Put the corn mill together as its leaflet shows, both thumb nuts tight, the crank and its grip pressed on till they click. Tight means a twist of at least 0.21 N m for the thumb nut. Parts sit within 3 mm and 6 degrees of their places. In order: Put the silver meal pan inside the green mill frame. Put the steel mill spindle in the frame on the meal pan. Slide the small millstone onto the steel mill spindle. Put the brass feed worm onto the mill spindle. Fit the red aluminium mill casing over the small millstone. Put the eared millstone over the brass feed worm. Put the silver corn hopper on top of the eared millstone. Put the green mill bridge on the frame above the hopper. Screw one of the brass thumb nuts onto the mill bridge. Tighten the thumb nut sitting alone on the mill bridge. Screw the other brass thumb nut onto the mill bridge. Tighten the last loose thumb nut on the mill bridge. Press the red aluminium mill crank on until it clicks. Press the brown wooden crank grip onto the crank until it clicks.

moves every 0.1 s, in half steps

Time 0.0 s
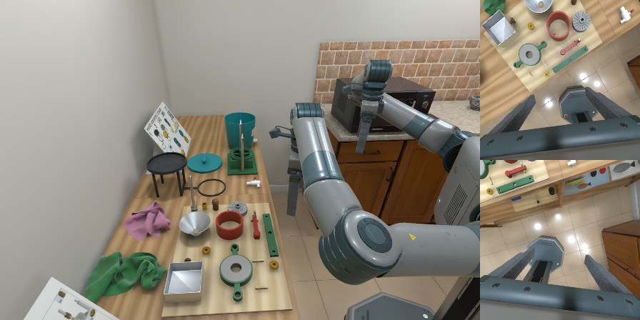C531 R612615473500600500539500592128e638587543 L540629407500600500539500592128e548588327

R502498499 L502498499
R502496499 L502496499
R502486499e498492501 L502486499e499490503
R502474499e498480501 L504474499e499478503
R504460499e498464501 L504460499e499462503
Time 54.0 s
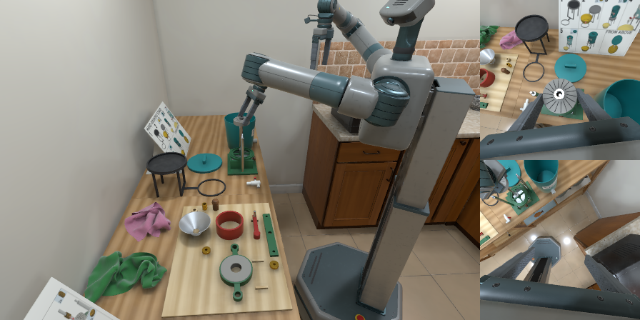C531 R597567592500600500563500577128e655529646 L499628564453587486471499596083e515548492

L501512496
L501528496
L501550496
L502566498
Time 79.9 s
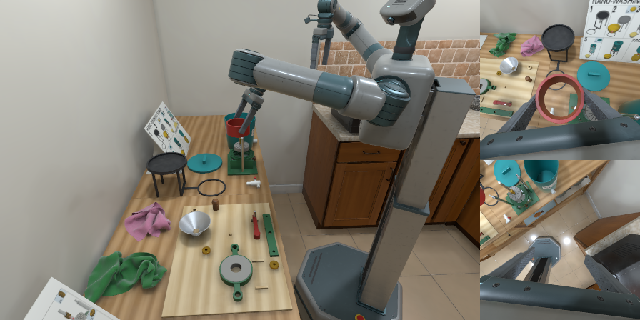C531 R597567592500600500563500577128e654530646 L494621531452587486472501596107e505541461

L517460641502530500500e530488600
L519462637502530500500
L517472629502528500500
L512488611502526502500
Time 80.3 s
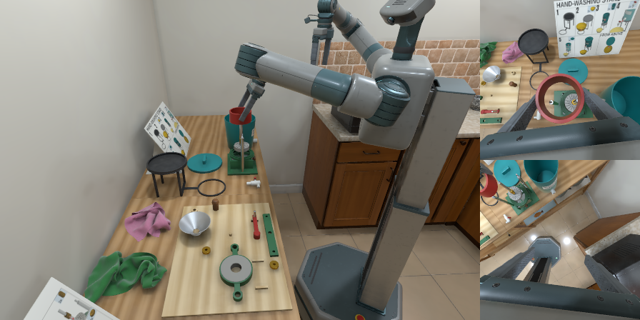C531 R597567592500600500563500577128e654529646 L497615554451587494489501599107e510539477

L508528574502518502500
L504568537
L500600510
L498614498
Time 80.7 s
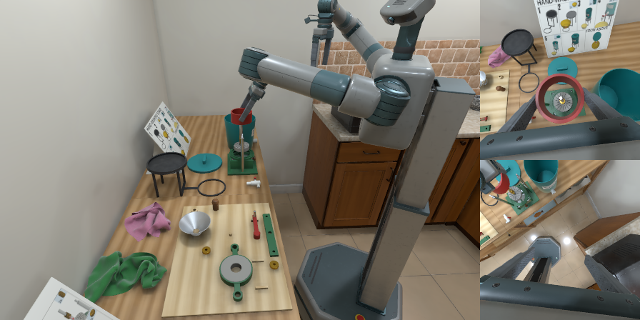C531 R597567592500600500563500577128e654529646 L498624564450587498496500600107e512545485

L501618496
L503616496
L503604496
L503590496
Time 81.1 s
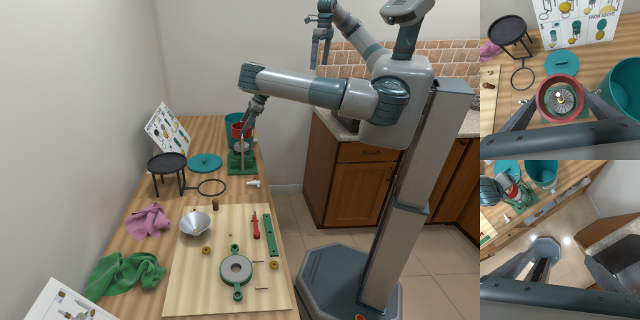C531 R597567592500600500563500577128e654529646 L498643564450587498496500600107e511557487

L503570494
L503552494
L503530494
hold
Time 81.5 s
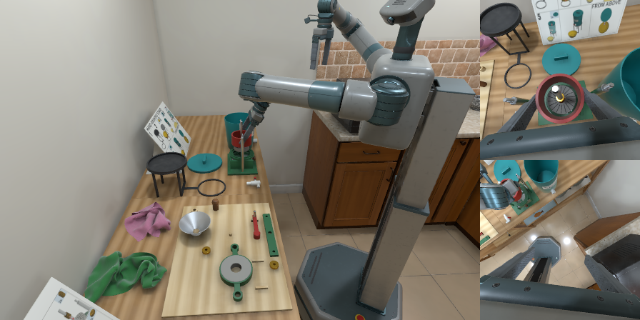C531 R597567592500600500563500577128e654529646 L498653564450587498496500600107e512563488

hold
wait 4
L501496496
hold
hold
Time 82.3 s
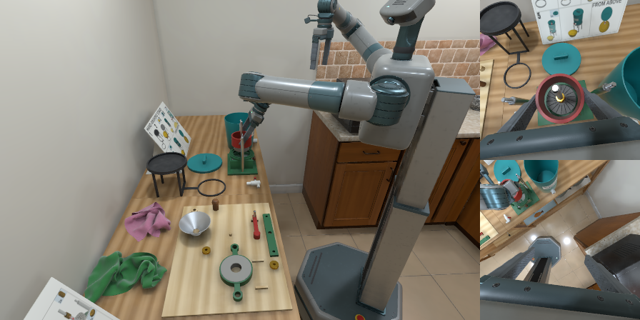C531 R597567592500600500563500577128e654529646 L498654564450587498496500600107e512564488

L501510496
L503526496
L502544498
L502550500
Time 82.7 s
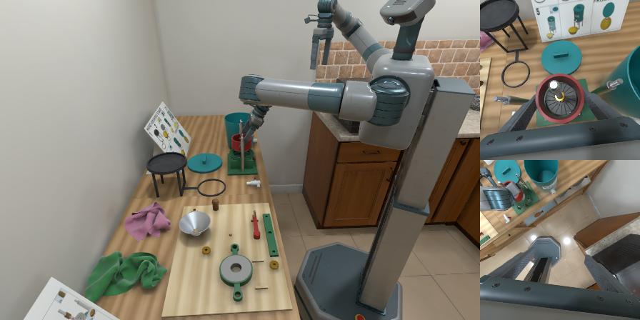C531 R597567592500600500563500577128e654529646 L498659564450587498496500600107e512566489

L502546500500502500500
L503536496
L501520496
L501508496
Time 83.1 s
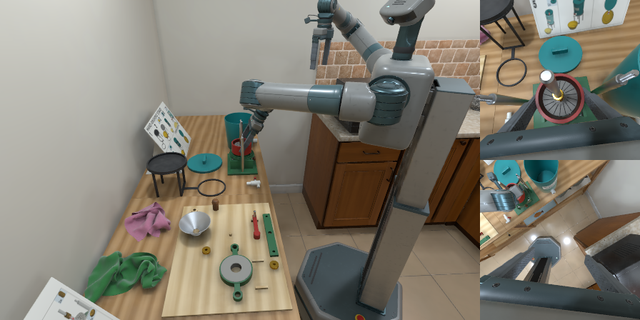C531 R597567592500600500563500577128e654529646 L498665564450587498497500600107e512571490

hold
hold
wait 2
L503500496502498500500
L503504496
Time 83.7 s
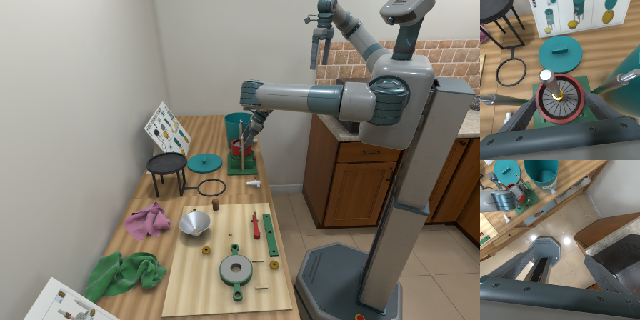C531 R597567592500600500563500577128e654529646 L498666564450587498497500600107e512571490

L503508496
L501510496
L500510498
L500508498
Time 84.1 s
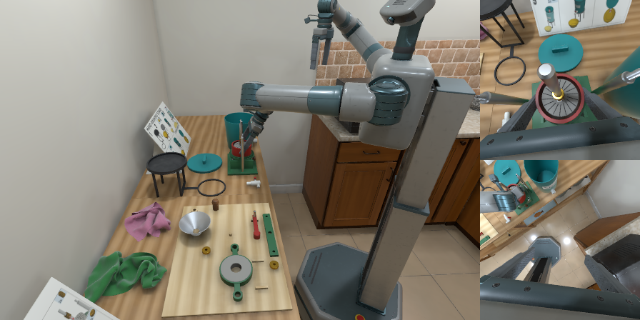C531 R597567592500600500563500577128e654529646 L498668564450587498496500600107e513573490

hold
L503500496
hold
L500496498500500500500
hold
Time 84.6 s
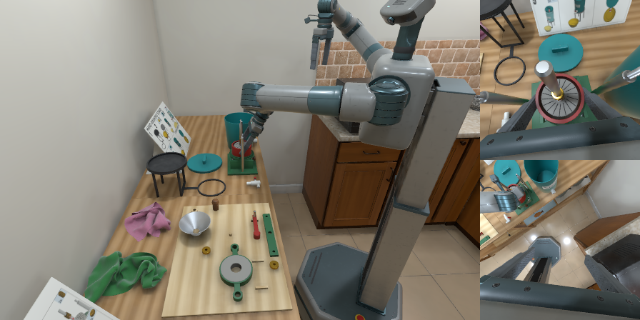C531 R597567592500600500563500577128e654529646 L498668564450587498496500600107e513573490

L500496498
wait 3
L501498496500500500514
L501498496502500498511
hold
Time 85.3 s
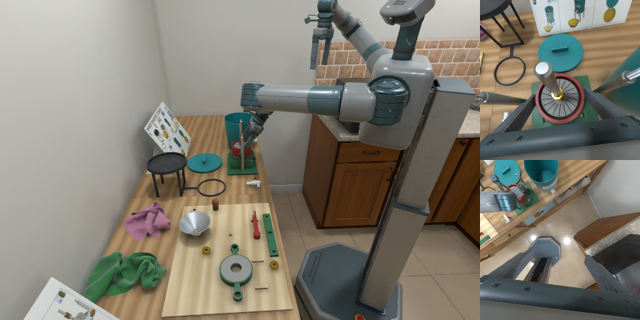C531 R597567592500600500563500577128e654529646 L498668564450587498496500600118e513573490

L501498496
L501498496500500500500
hold
hold
L511482498
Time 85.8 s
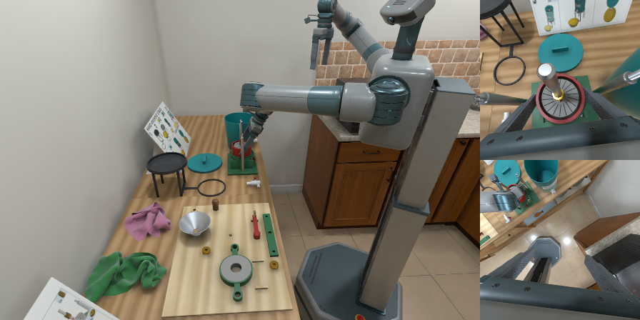C531 R597567592500600500563500577128e654529646 L498668564451587499496500600118e513573490

L523466498
L537448498
L552438495500496498500
L575446486501490496500
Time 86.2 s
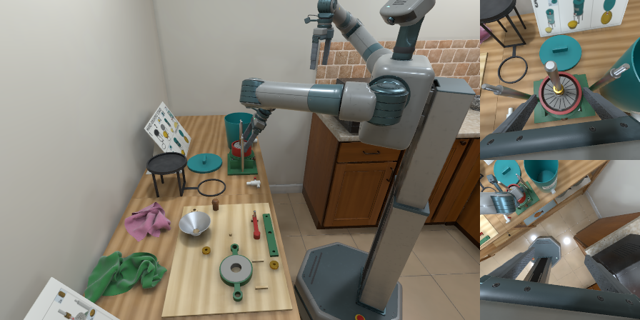C531 R597567592500600500563500577128e654529646 L502662564451587499496499600118e512569490

L596462474501482494510
L608480451501472492500
L602492426502466490500
L574496399502464488500
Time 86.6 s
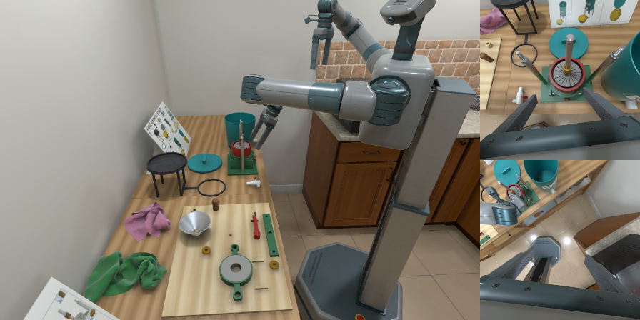C531 R598567592500600500563500577128e654529646 L518657558455589494483498599119e513567491

L541498375504464489500
L512500358504464489500
L497502351506466489500
L493502349506466491500
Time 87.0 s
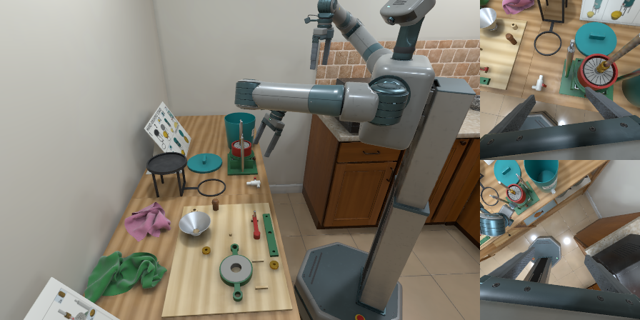C531 R597567591500600500563500577128e654529646 L523657537462592488464497593128e506568476

L495502349506466491500
L499500352504466490500
L498500354504466490500
L496500353506466491500e487500352
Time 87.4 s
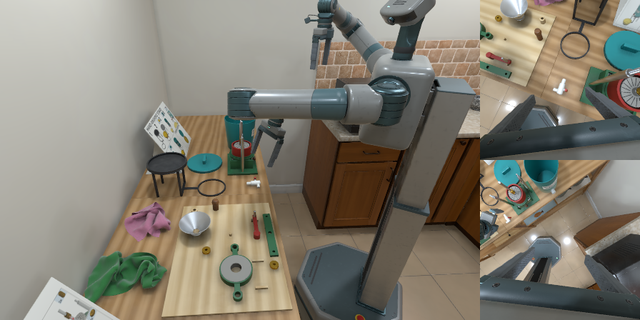C531 R597567592500600500563500577128e655529646 L522657514469594485447496585128e501569454

L494502355506466491500e495498349
L494502355506466491500
L494502355506466491500
L494504355506466491500
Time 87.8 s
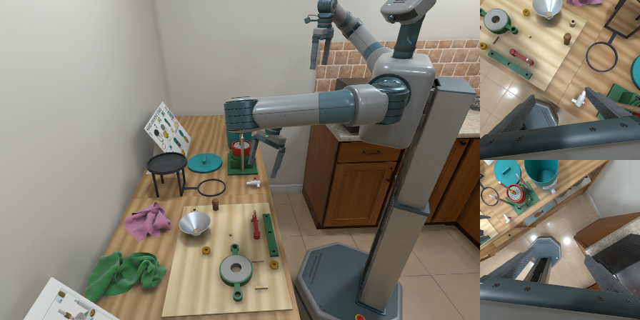C531 R597567591500600500563500577128e655529646 L520658490477596483432496573128e501569428

L491506359506468491500
L489508360506468491500
L485510362505468493500
L481510363507466493500
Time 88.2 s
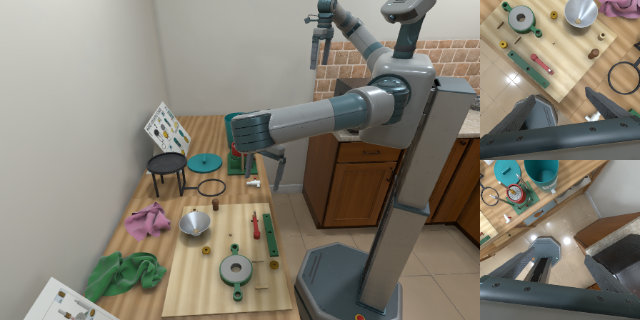C531 R597567591500600500563500577128e655529646 L518659468485597484420498560128e508569400

L476512364507466493500
L472514365509466495500
L470518365509466495500
L466518364509466495500
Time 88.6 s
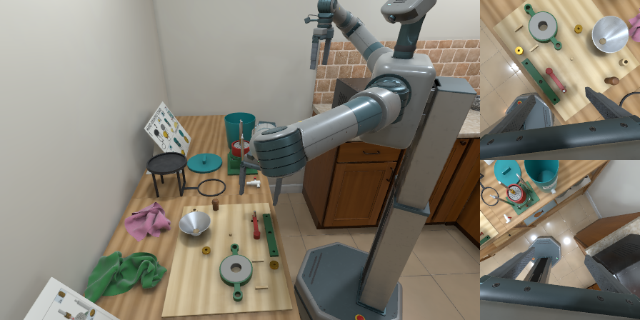C531 R597567591500600500563500577128e655529646 L513662446491599486410498543128e523569374

L464518366509468495500
L461520370509468497500
L461524372510468500500
L459526373510466500500
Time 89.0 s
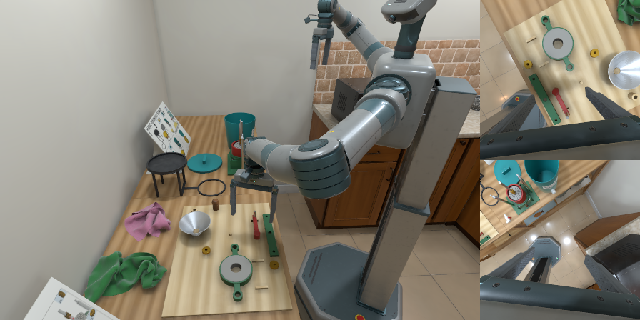C531 R597567591500600500563500577128e654529646 L507665425496599490403499526128e539569357

L457526373510466500500e579500442
L456528375511468498500e567502454
L456528377509468497500e557504465
L457526385508470499500
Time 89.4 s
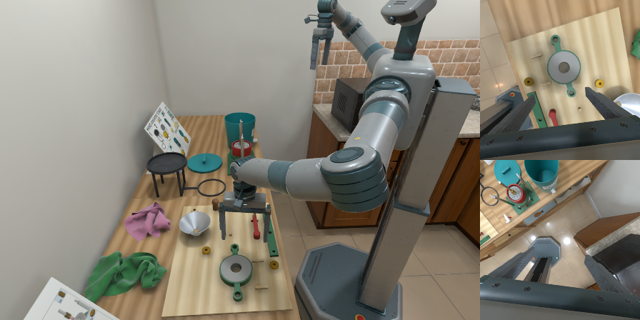C531 R597567591500600500563500577128e654530646 L499670404499600496400500507128e552568348

L460526400508472499500
L472528426506480501500
L481532454
L491524478
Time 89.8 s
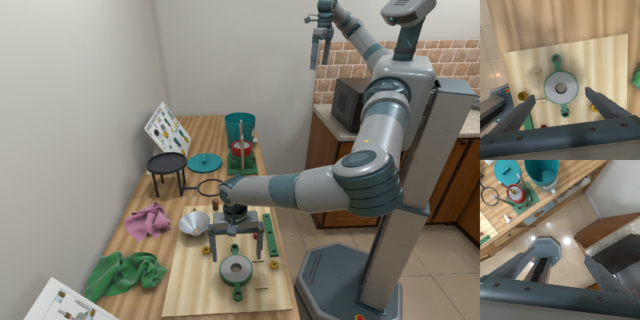C531 R597567591500600500563500577128e654530646 L494675391500600500400500494128e555568346

hold
hold
hold
hold
L504498501500498500500
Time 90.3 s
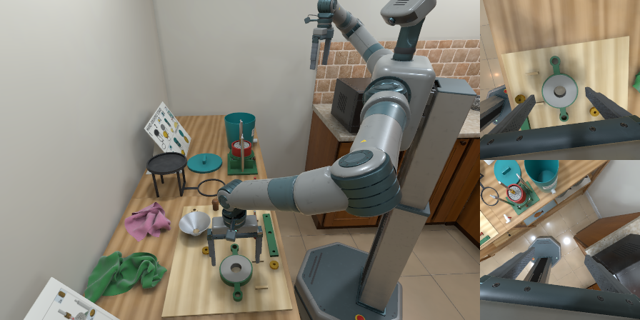C531 R597567591500600500563500577128e654530646 L493677390500600500400500494128e555569347

L504502501
L504516503
L503532505
L503546505
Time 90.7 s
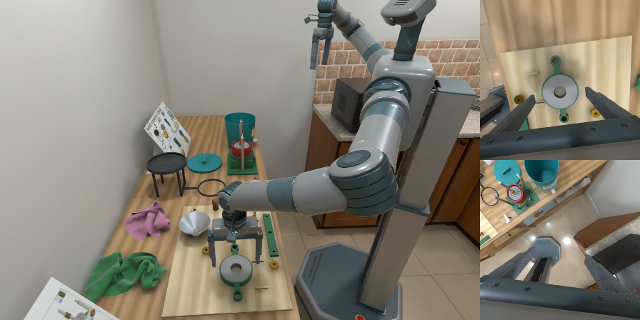C531 R597567591500600500563500577128e654530646 L493680390500600500400500493128e553569347

L501552504
L502546502
L502538500
L502522502
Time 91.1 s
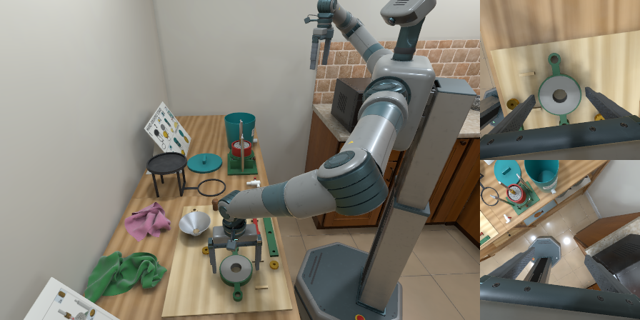C531 R597567591500600500563500577128e654530646 L493688390500600500400500493128e550571350

hold
L502502500
L502498500500500500460
L502498500500500500460
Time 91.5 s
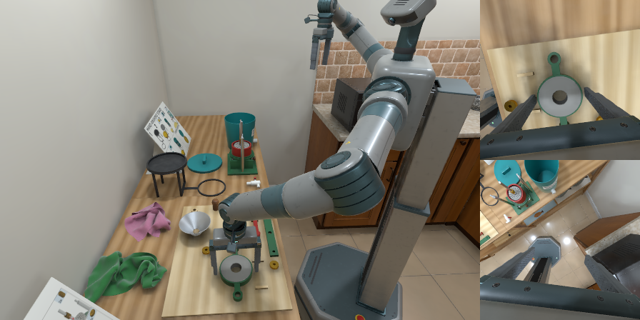C531 R597567591500600500563500577128e654530646 L493689390500600500400500493109e549571350

L502498500500500500460
L502498500500500500490
L502498500500500500490
L502498500500500500490
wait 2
L502480500
L503462505
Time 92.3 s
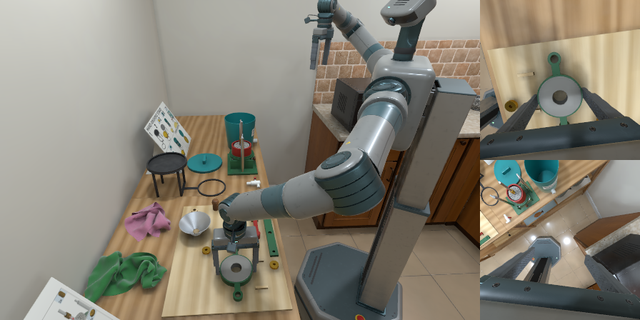C531 R597567591500600500563500577128e654530646 L493689390500600500400500493110e549571350

L503438519
L504422539500500502500
L505408566
L507402590
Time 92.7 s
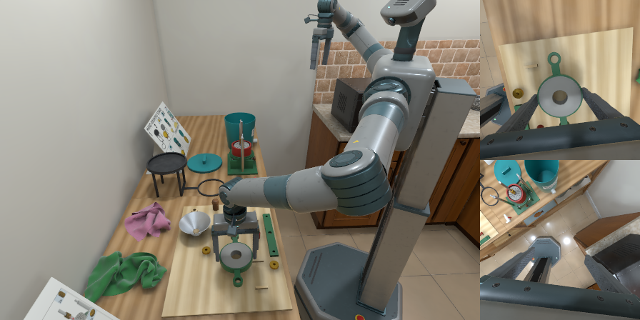C531 R597567591500600500563500577128e654530646 L493677397500600500400500493110e551569348

L508400607
L507400615
L507402617
L505402614
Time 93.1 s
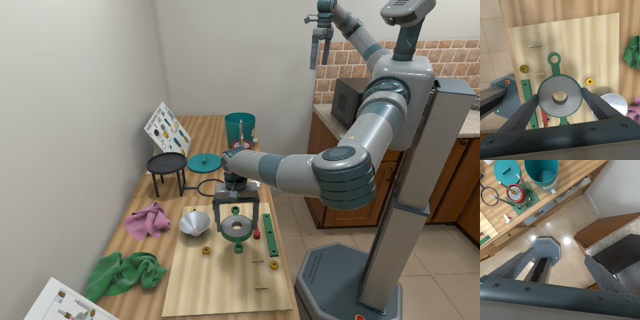C531 R597567591500600500563500577128e654530646 L494662415500600499400500493110e547569351

L507402613
L507400613502502500500e437486546
L509402615e431482557
L508404619e424478566
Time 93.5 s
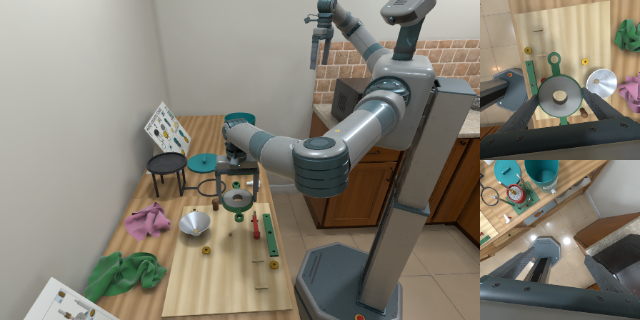C531 R597567591500600501563500577128e654529646 L495647433500600500400500494110e538567358

L508410623e422478576
L509416625e418476588
L507422629e417474596
L506426631e420472602
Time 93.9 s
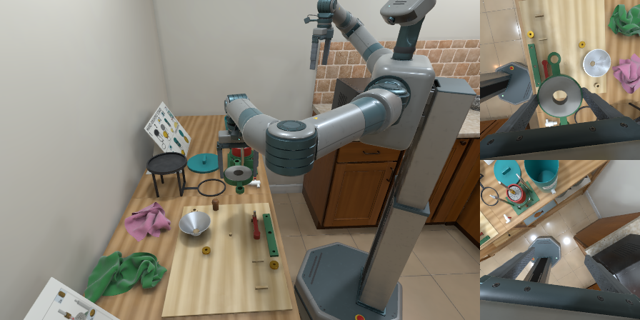C531 R597567591500600500563500577128e654529646 L496634454500600500400500494110e525564371

L506434633e422470611
L508440633500502500500e428470614
L507448637e431472622
L507458639e436474627
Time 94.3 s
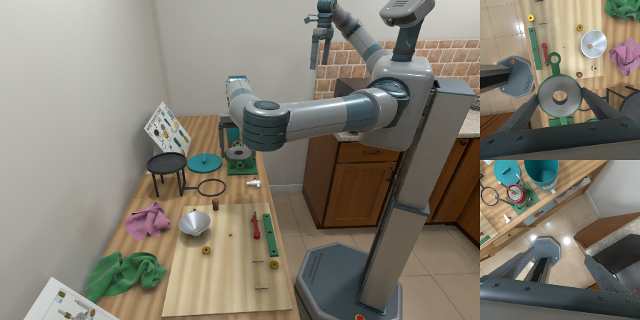C531 R597567591500600500563500577128e654530646 L496626476500600500400500494110e513559389

L509468641e443478632
L510476644e450482638
L508478645e458486641
L508478645e466484642
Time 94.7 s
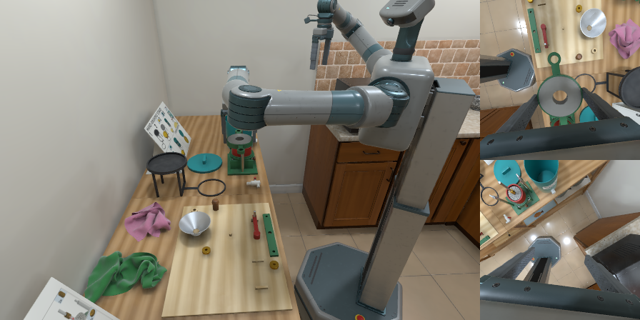C531 R597567591500600500563500577128e654530646 L497623499500600499400500494110e504556411

L506480645502502500500e473488646
L504480643e482488645
L506480643e489490640
L509480641e496490641
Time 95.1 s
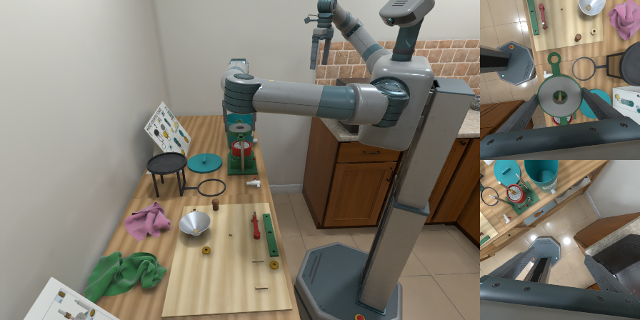C531 R597567591500600500563500577128e654530646 L498620523501600500400501495110e501554435

L509480641e504492643
L509482641e513494642
L508482643e522496646
L506482643e530496645
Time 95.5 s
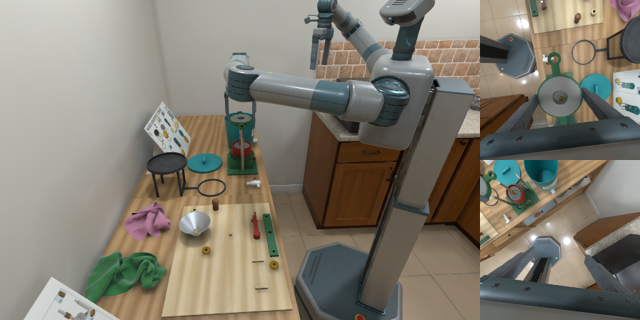C531 R597567592500600500563500577128e654529646 L499619546501600500400501495110e502552458

L505494629e534504634
L504510608e532512611
L504536570e522528575
L502556535e511538540
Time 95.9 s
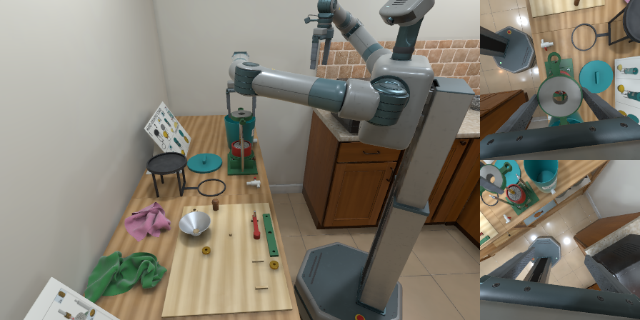C531 R597567592500600500563500577128e654529646 L500622564501600500400501495110e507554477

L501560508e504538515
L499550496
L499526494
L501510494
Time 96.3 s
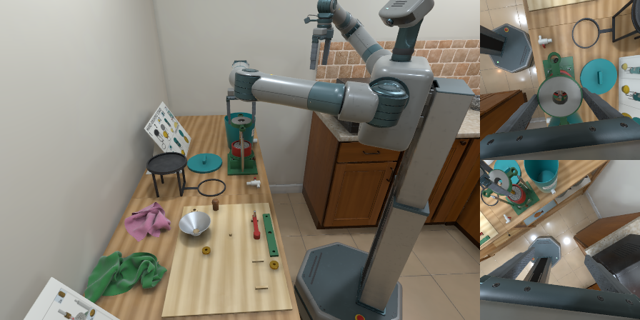C531 R597567591500600500563500577128e654530646 L499630564500600500400500495110e507559478

hold
hold
hold
hold
hold
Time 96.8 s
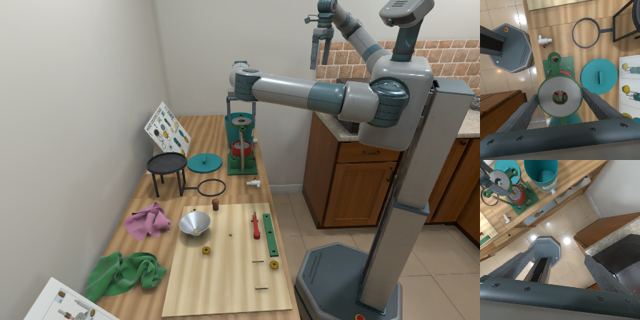C531 R597567592500600500563500577128e654530646 L500631564500600500400500495110e507559478

hold
L501494496502502500500
L501500496
L499504496504502501500
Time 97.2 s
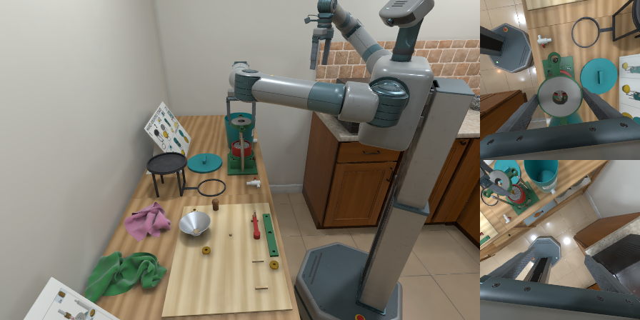C531 R597567592500600500563500577128e654530646 L499631564500600501400500496110e507560478

L499506496
L499506496
L501506496
L502504498
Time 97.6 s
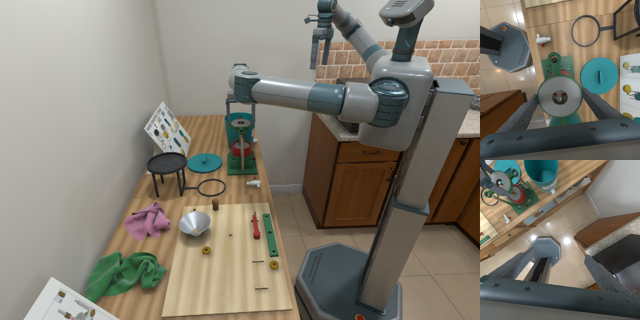C531 R597567592500600500563500577128e654530646 L499633564500600502400500496110e507561477

L502504498
L502504498
L503506496
L501506496
